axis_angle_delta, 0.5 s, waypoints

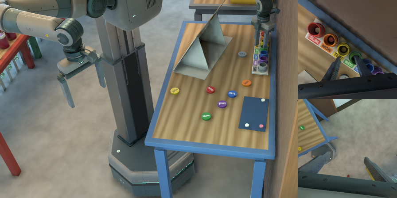R 410 -532 459, 0 0 -100, 0 -100 0, 128. L 383 584 36, 0 0 -100, 98 -21 0, 52. Base. Camera 1394 -998 1356, -59 44 -67, 67 73 -11

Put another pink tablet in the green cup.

right position: 0.0 0.0 0.0
left position: -0.4 0.0 -0.1; rotation: 0.17 0.97 -0.16 0.1
base: 0.0 0.0 0.0
